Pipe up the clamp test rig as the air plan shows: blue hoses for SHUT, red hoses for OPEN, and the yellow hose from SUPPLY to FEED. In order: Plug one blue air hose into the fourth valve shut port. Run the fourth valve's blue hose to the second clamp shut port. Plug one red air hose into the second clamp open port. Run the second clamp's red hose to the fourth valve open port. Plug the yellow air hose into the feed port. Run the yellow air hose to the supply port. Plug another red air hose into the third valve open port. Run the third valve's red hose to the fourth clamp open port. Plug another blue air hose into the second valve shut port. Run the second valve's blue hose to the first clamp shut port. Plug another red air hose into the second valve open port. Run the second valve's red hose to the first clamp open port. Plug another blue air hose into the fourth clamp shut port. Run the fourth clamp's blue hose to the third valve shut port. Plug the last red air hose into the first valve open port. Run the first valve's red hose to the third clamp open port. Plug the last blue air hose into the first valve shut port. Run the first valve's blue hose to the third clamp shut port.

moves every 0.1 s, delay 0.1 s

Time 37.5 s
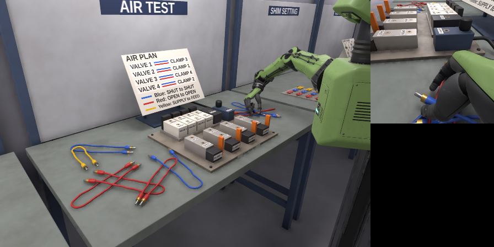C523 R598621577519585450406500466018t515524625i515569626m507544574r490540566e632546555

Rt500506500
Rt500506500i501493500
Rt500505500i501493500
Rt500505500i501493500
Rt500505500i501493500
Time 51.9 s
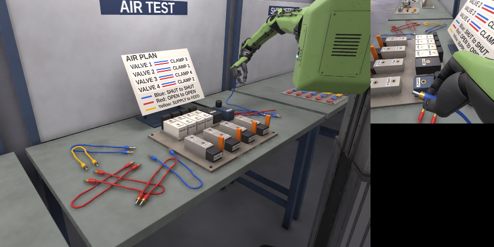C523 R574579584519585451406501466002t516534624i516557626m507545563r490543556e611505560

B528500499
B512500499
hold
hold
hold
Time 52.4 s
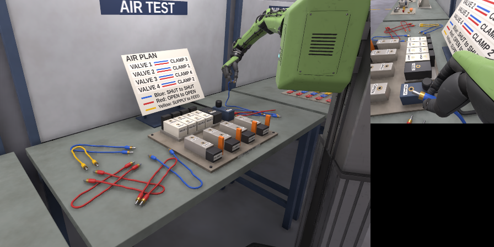C523 R566579587519585451406501466002t516534624i516557626m507545563r490543556e599505563

hold
hold
hold
hold
hold
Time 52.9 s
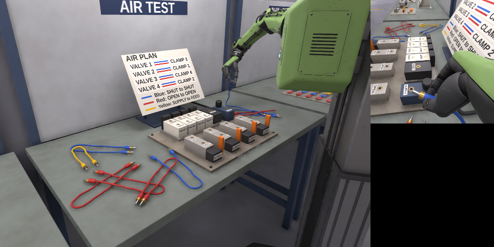C523 R565579587519585451406501466002t516534624i516557626m507545563r490543556e599505563

hold
hold
hold
hold
R499500498500499501500
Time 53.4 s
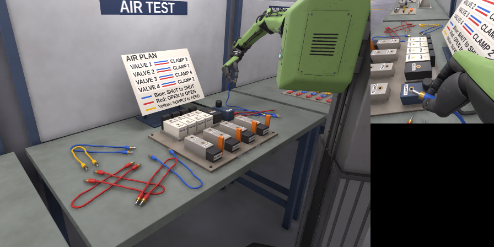C523 R565579587519585451406501466002t516534624i516557626m507545563r490543556e599505563

R498500497500498502500
R497500496500497503500
R497500495500496504500
R496500494500495505500
R496500493500495506500
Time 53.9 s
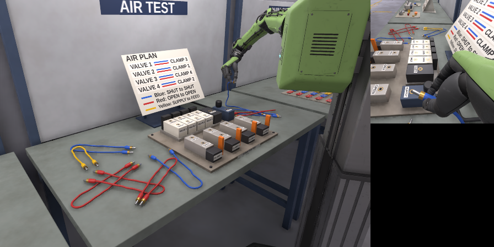C523 R564579585517586452408496461002t516534624i516557626m507545563r490543556e599505563

R495500492500495506500
R495500492500494506500
R495500492501494507500
R494500492501494507500
R495500492500495506500
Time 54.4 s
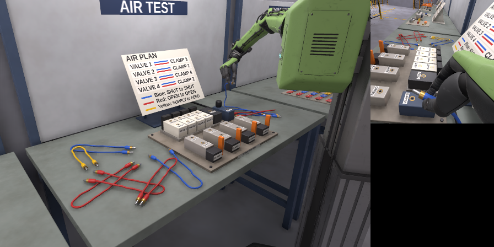C523 R561580581511588454414486451002t517534624i516557626m507545563r490543556e600505563

R495499492500495506500
R495499492501494507500
R495500492501494507500
R495500492501495507500
R496500492500495507500
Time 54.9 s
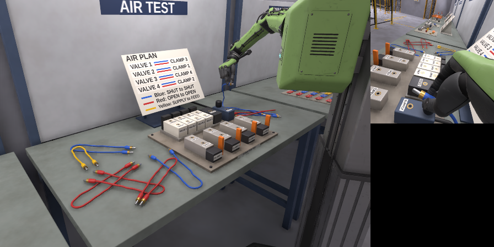C523 R558580577505590456422476442002t517534624i516557626m507545563r490543556e600504563

R496500492501495507500
R495501492501495507500
R495501492501495507500
R495500492501495507500
R495500491501495507500
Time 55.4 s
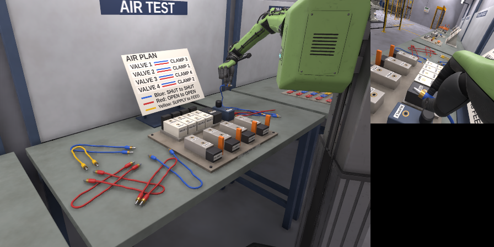C523 R555580572497590457432467435002t518534624i516557626m507545563r490543556e602505563

R495501492501496507500
R495501492501496508500t500521492
R496501492501496508500t499515494i503485493
R496501492501495507500r500501499
R495501492501495507500t497497502i499503502m499499512r500498510
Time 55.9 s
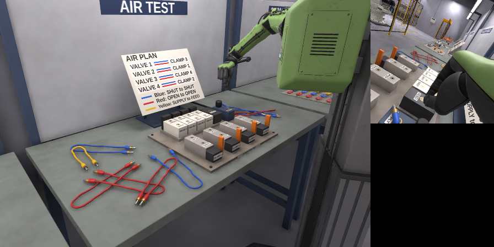C523 R552581568488590458442460429000t518541623i517550624m507545562r490543556e603505562

R494501492501496507500t498500502i500501502
R495501492502496508500i500500501
R495500491502496508500t499504500m500500503
R496501491502497507500t500507498i501492498m500499500
R496501491502497507500t501515494i503484494m500500497r500500497
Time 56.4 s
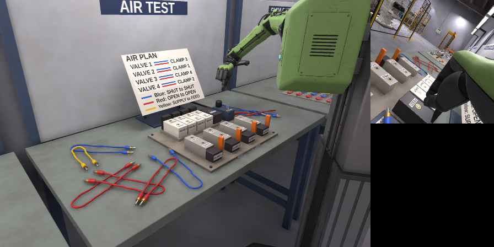C523 R549582564479589459455454423000t516540625i517552626m506544574r490540566e604506562

R496501491502497508500t502522491i504477490m500500497
R495502492502497508500m500500497r500500497
R495501492502497508500m500500497r500500497
R495501492502497508500t502516494i501485493m500500497
R495502492502497508500t503514495i502486495m500500497r500500497
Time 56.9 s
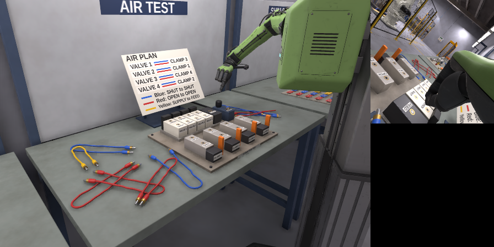C523 R546582559468586461467451419000t514541624i518550625m506544570r490541562e606507562

R495502491502497507500t503517494i502483493m500500497r500501497
R495501491502497507500t503521491i500479490m500500497
R494502492502497508500t502516494i498484493m500500497r500501498
R494502491502497508500t502501500i498501500m500501500r500500501
R495502491503498508500t503502500i499500500m500500504r500499504
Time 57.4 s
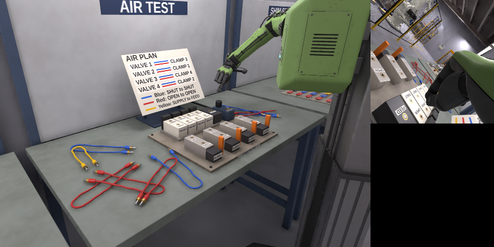C523 R543583555458583462478450416000t512542624i518549625m506544565r490542558e607508562

R495502491503498508500t504513496i501489496m500500505
R495502490503498508500t504524490i504477489m500500501r500501500
R494502490502498508500t504520492i503480491m500500497r500501497
R494503491502498508500t504514495i501486494
R495503491503498508500t506520492i503481491m500500497r500501498
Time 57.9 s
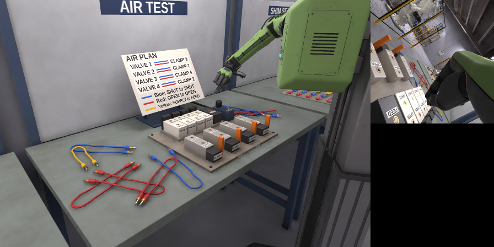C523 R540584550447577465489452413000t511543624i518549625m506544567r490542559e609509562

R495503491504499508500m500501498r500501498
R495502490503499508500m500501498
R495503490503499508500t506519492i503481491
R494503491504499508500
R494504492504500508500t506520492i503481491
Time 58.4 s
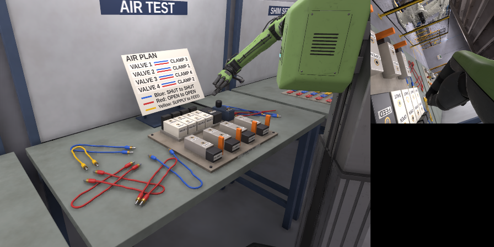C523 R536586545437570468498457410000t511544624i518550625m506545564r490543557e611512561

R494504491504500507500t506520492i502480491r500500499
R495503491504500507500m500500499
R495503491504500508500t506517493i502482492
R495504492505500507500t505500501i499502501m500499503r500499503
R495504492505500507500t505500501m500499506r500498506
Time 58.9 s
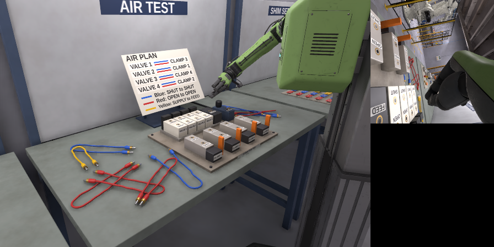C523 R533587540427563473504464407000t510543624i518549625m506545563r490543556e614515561

R496504492505501507500t506510497i501491497m500499507r500498506
R496505493505501507500t505519493i503482493m500500502r500500502
R496505493505501506500t505517493i503483493m500501498r500501498
R496505493506501506500t504501500i500499500m500500498r500501498
R496505493506501506500i500502501m500500502r500499501
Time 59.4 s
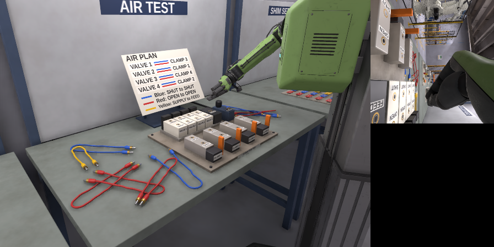C523 R530590536419555480506474404000t510542624i517548625m506544568r490542560e616517560

R496506494506502506500i500502501m500499504r500499504
R496506495506502506500t505512496i502491497m500500504
R497505495506502505500t505518493i503483493m500500499r500501500
R497505495506502505500m500500497r500500497
R498505496506502504500t505513495i502488495r500500497
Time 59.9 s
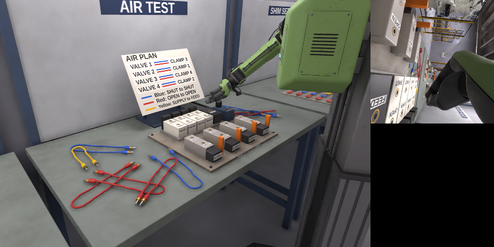C523 R528592534413548489505486401000t511542624i517550625m506544570r490541563e619521559

R498504496505502503500t506518493i503483493m500500497r500500497
R498504497504501503500t506520492i503481492m500500497
R499503498504501503500t506520492i503481491m500500497r500501498
R499502498503501502500t505500501i499502501m500501500r500501500
R500502498503501502500m500500504r500500503
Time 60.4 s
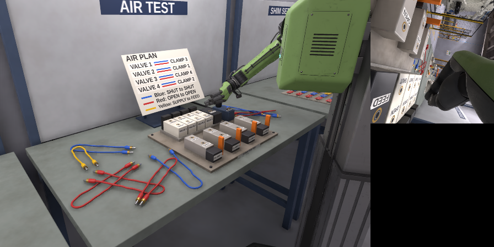C523 R527594533410543496503495400000t509543624i518548625m506544566r490542559e621523557

R500503498503501501500t507519493i503484493
Ri503481492m500500501r500499500
Rt505519493i503482493m500500497r500500497
Rt507515494i503486494
Rt505500500i499502500m501500500r500501500
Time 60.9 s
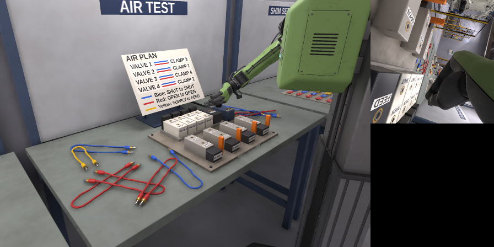C523 R527595532409542498502499400000t509543624i517548625m506544567r490541559e622524557

Rm500500504r500499504
Rm500500505r500499505
Rt507524490i504478490m500500501r500500501
R500500501m500500497r500500497
Rm500500497r500500497
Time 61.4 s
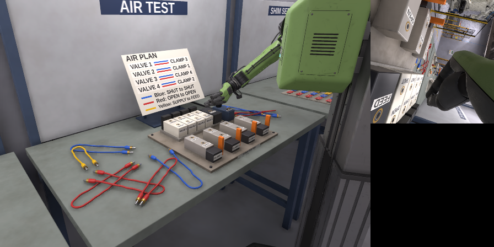C523 R527595532409542498502498400000t510543624i517549625m506544570r490541562e622524557

Rt507521492i503481491m500500497r500501497
Rt508518493i503484492m500500497r500501497
Rt507505499i500497499m500501498r500501499
Rt507503500i500499500m500500502r500500502
Rt508517494i503485493m500500501r500500501
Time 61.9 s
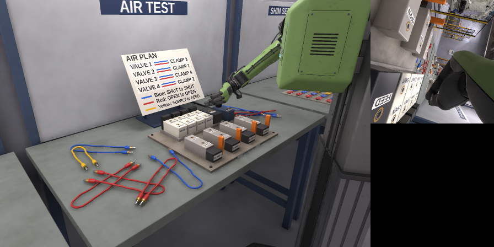C523 R527595532409542498502498400000t509543624i517550625m506544565r490542558e622524557

Rt506508498i501493498
Rt506504499i500499499m500500502r500499502
Ri500498499m500500503r500499503
Rt506501500i500502500m500500505r500499504
Rm500500504r500500504
Rm500500504r500500503
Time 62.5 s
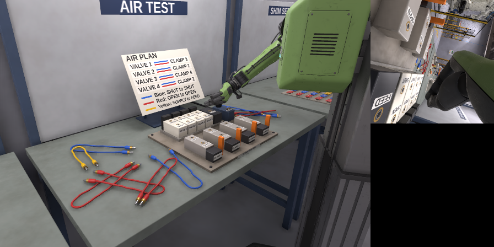C523 R527595532409542498502498400000t510540625i517548624m506544570r490541562e622524557

Rr500500502
hold
Rr500500501
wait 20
Ri499502501
hold
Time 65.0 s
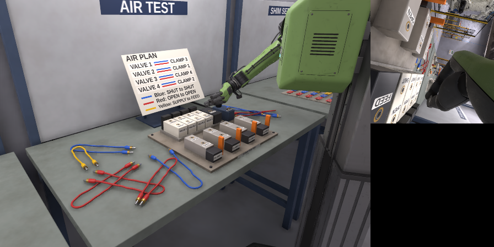C523 R527595532409542498502498400000t510540625i518548625m506544574r490541566e622524557

hold
Rt507523491i504480491m500500497r500500497
Rt507524490i504479490
Rt507522491i504481491m500500497r500500497
Rt508518493i503484493m500500497r500500497
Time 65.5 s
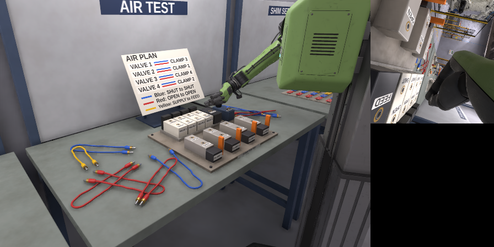C523 R527595532409542498502498400000t509544623i517547624m506544571r490541563e622524557

Rt508519492i503484492m500500497
Rt507505499i500497499m500500497r500500497
Rt507499501i499504501m500500499r500501499
Rt507498502i499505502m500500502r500500502
Rm500500504r500500504
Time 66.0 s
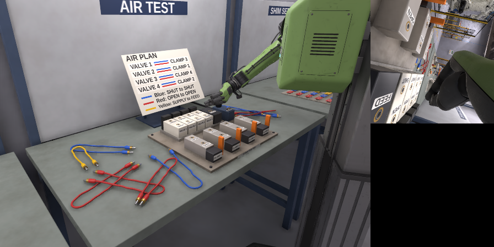C523 R527595532409542498502498400000t508543623i517547624m506544568r490541560e622524557

Rm500500505r500499504
Rt508517494i502486494m500500502r500500502
Rm500500497r500500498
Rt508514495m500500497
Rt505495502i496506502
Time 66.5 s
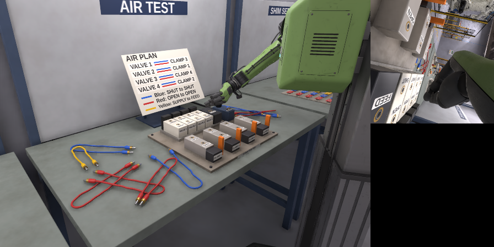C523 R527595532409542498502498400000t510549622i521544623m506544570r490541563e622524557

Rt505494502i496507502m500500501r500500501
Rm500500503r500500503
Rt508515494i502487494
Rt509519492i503483492m500500498r500501498
Rt509517493i502491496m500500496r500500496
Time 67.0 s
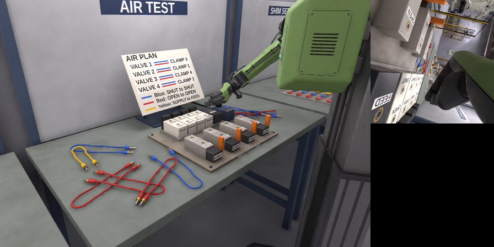C523 R527595532409542498502498400000t508547622i518544623m506544572r490541564e622524557

Rt507505499i500502501m500499503r500500497
Rt505480505i499530506m499503527r500499500
Rt500454505i502552504m497534552r500500503
Rt502447503i504554501m497558548r500500505
Rt505463499i505531497m499557526r500500504
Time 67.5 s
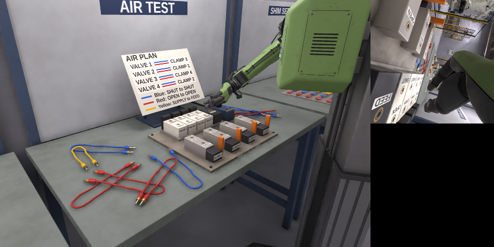C523 R527595532409542498502498400034t510521627i519581629m504558612r490541563e622524557

Rt505476496i503516496m503533505
Rm503513500
Rm502504500
hold
hold
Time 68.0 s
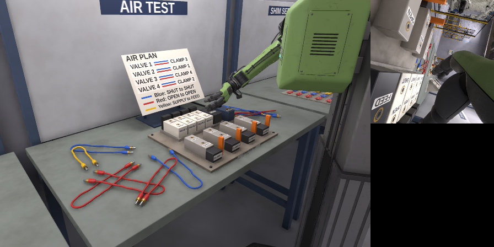C523 R527595532409542498502498400096t515488623i524605624m506606626r490540566e622524557

R499498499
R499492499e500494500
R500484500e501485500
R501478500e501479500
R501476500e500478500
R501479499e501479499
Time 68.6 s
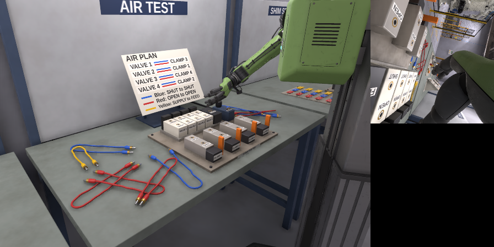C523 R527588532409542498502498400096t515488623i524605624m506606626r490540566e622518557

R501485500e501485499
hold
hold
hold
hold
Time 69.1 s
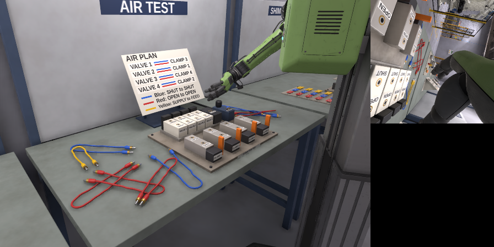C523 R527583532409542498502498400096t515488623i524605624m506606626r490540566e622512557

R499499499
Rt500504501i500492501m500495499
R501500501498500499500t500511501i500485501m500488499
R502500502497500498500t500513501m500489500
R502500503496500497500t500513500i500489500m500487500
R503500504494501496500t500512500i500489500m500488500
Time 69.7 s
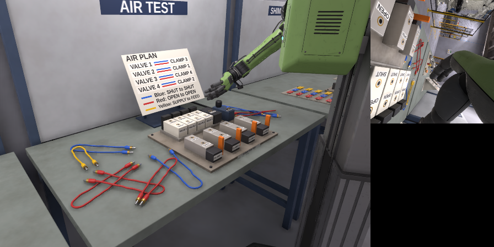C523 R528583533410543497502496400081t515498625i523592626m506596625r490540566e622511557

R504500505493501495500t500513500i500488500m500488500
R505499505492501494500t500513500i500489500m500488500
R506499506490501492500t500511500i500488500m500488500
R506499507489501491500t500510500i500493500m500488500
R507498509489501490500t500508500i500494500m500495500
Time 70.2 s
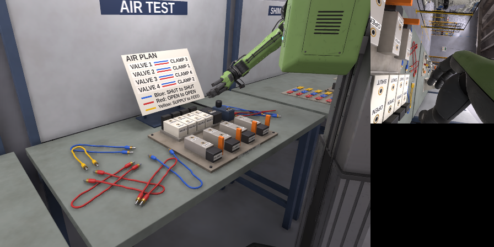C523 R530583535415552491499482402044t515517624i524575626m506577625r490540566e621510558

R508498510488502489500t500503500i500497500m500495500
R508498510488502488500t500503500
R508498510489503488500t500503499i500497499
R508499510489503488500t500500499i500499500m501500500
R508499509489504488500t500501500m500499500
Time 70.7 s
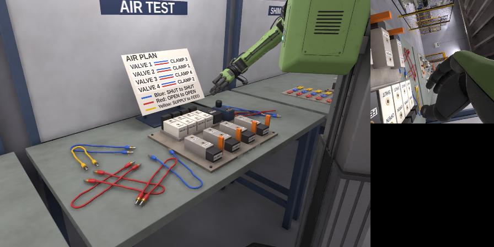C523 R535582540427566481489462408029t515525624i523568625m506569625r490540566e619508559

R508499509489504488500i500501500
R508499509489505488500
R507499509490505488500
R507499509490505488500m500501500
R507500509490506488500
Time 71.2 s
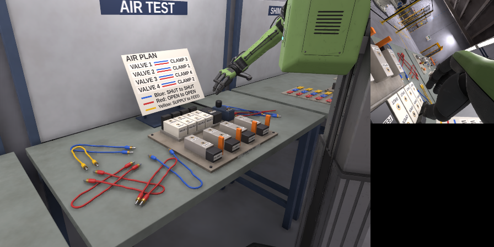C523 R540582545442577472471449419028t515525624i524568625m506568625r490540566e618507559

R507501509490507488500
R507501509490507489500
R507501508491507489500
R507502508491507488500
R507503509491508488500
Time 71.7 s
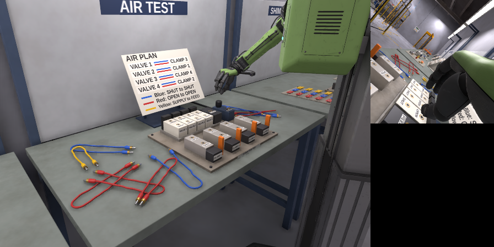C523 R544583550456582463450444434028t515525624i524568625m506569625r490540566e619507559

R507503509491508489500
R507504509491509489500
R507504508491509489500
R506504508491509489500
R506505508492510490500
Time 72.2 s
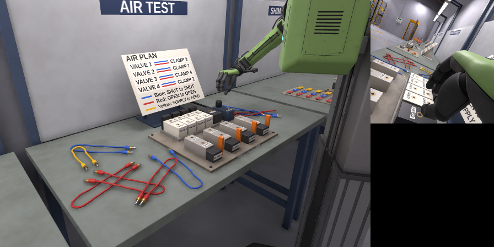C523 R549585555468583455428448454028t515525624i524568625m506569625r490540566e620509558

R506506509492510490500
R507506509491510490500
R507506509491510490500
R506506509492510491500
R506506508492510491500
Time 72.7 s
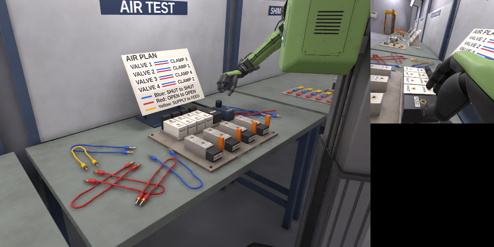C523 R553588559475581447412458477028t515525624i524568625m506569625r490540566e622511557

R506506507492510491500
R506506507492510492500
R505505507493509493500
R505505506494508494500
R505505505494507495500
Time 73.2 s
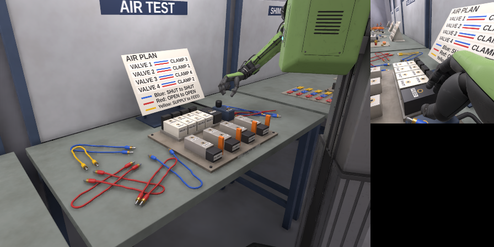C523 R556590563476576440404470500028t515525624i524568625m506569625r490540566e624513556

R504504505495507495500
R503504504496506496500
R503503504496505497500
R503502503497504497500
R502502502497504497500
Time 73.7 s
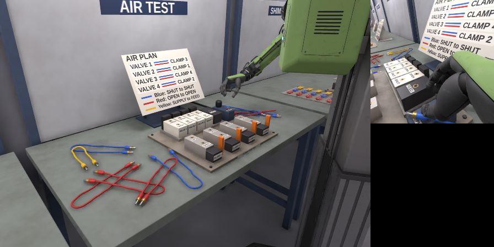C523 R558593565475573436403479514028t515525624i524568625m506569625r490540566e625514555

R502502502498503498500
R501502502498503499500
hold
R500500500
hold
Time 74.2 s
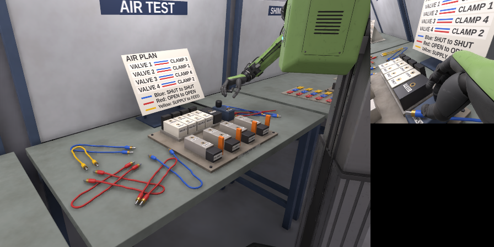C523 R559593566474571434404483521028t515525624i524568625m506569625r490540566e626515555

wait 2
R500500499
R500501497
R500503495
R499505492
R499506490
R498508489500501500500
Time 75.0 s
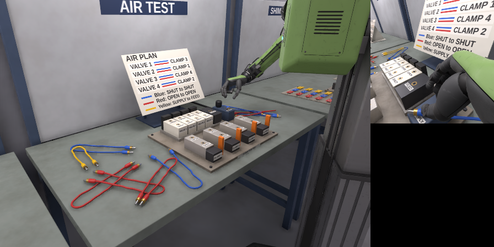C523 R559595564474571434404483520028t515525624i524568625m506569625r490540566e627516554

R497510488501502500500
R497511488502502500500
R498511490503502499500
R498510492504502499500
R498510494504502499500
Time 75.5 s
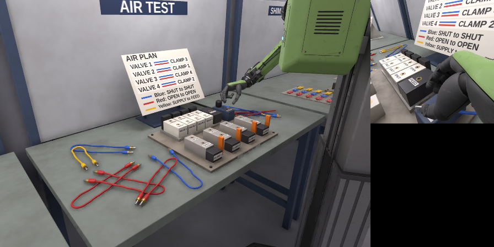C523 R558600558472572437404483523028t515525624i524568625m506569625r490540566e629518553

R498509497504502499500
R499507499504501499500
R499506500504501499500
R499506500504501499500
R499504500503501499500
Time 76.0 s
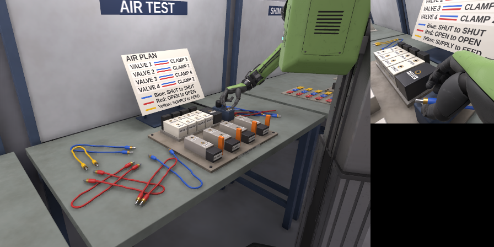C523 R557605557472578444405483525028t515525624i524568625m506569625r490540566e631519552

R500503501502501499500
R500503501502501499500
R499503502
hold
Rt498499500
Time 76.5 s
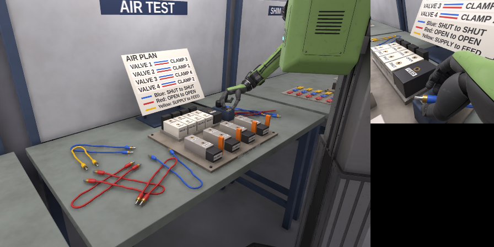C523 R557606557472580447405482525027t516526624i524568625m507568625r490540566e631519551

hold
Rm498502501
R500502502t497499500
R500503503500501499500
R501504505500502499500t497499500
Rt496499500
hold
Rt495499500m497502500
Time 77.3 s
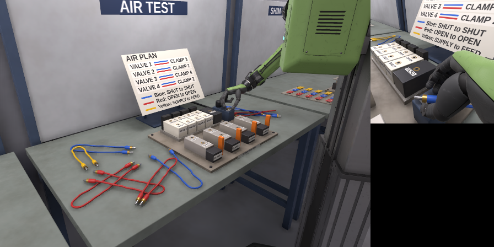C523 R557606557471581448405482525027t517526624i524568625m507568625r490540566e631520551

hold
Rt496502500i500497500m498496500
Rt498503500i500496500m499496500
Ri500496500m500496500
Rt498503500i500496500m500496500
Rt497503500i500496500m499496500
